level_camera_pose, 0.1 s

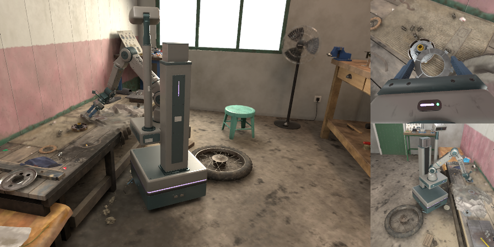R -704 647 1871, -66 68 -32, -43 1 90, 96. Base. Camera 750, 1 35 94, 100 -3 0
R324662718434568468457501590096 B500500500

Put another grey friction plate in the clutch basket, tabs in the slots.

R317664708436568463450500587086
